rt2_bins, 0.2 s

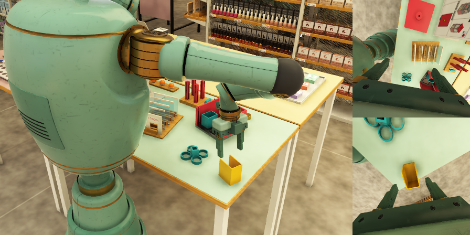R 315 -329 118, -5 -13 -99, 93 -36 0, 72. L 317 120 327, 0 0 -100, 100 0 0, 110. Base. Camera -552 -787 831, 67 53 -52, 62 -78 0

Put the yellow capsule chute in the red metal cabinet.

0 128 128 125 128 128 128 87 128 128 128 128 128 128 0 128 128 128
